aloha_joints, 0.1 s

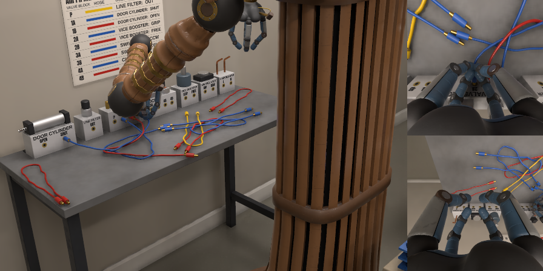R joints 70 61 -72 125 70 -115 -1, 569 -368 274, 11 1 -99, 70 71 8, 33, tips 0 -26 178, 26 0 179, 0 26 179, -26 0 179. L joints 21 46 -64 84 40 -102 1, 726 44 53, 5 0 -100, -71 71 -4, 0, tips 0 7 179, 12 -2 181, 2 -10 175, -11 0 174. Torso joints 384. Base. Camera -835 1109 766, 69 -60 -40, -67 -74 -4
[0.360, 0.811, -1.121, 1.470, 0.703, -1.779, 0.024, 0.00, 0.000, 0.007, 0.179, 0.012, -0.002, 0.181, 0.002, -0.010, 0.175, -0.011, 0.000, 0.174, 1.220, 1.073, -1.248, 2.185, 1.215, -2.014, -0.021, 0.17, 0.000, -0.026, 0.178, 0.026, 0.000, 0.179, 0.000, 0.026, 0.179, -0.026, 0.000, 0.179, 0.384, 0.000, 0.000, 0.000]

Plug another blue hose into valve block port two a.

[0.351, 0.819, -1.115, 1.449, 0.703, -1.767, 0.019, 0.00, 0.000, -0.010, 0.167, -0.017, 0.000, 0.161, 0.000, 0.005, 0.165, 0.004, 0.000, 0.165, 1.219, 1.073, -1.249, 2.182, 1.215, -2.013, -0.022, 0.17, 0.000, -0.026, 0.178, 0.026, 0.000, 0.179, 0.000, 0.026, 0.179, -0.026, 0.000, 0.179, 0.384, 0.000, 0.000, 0.000]
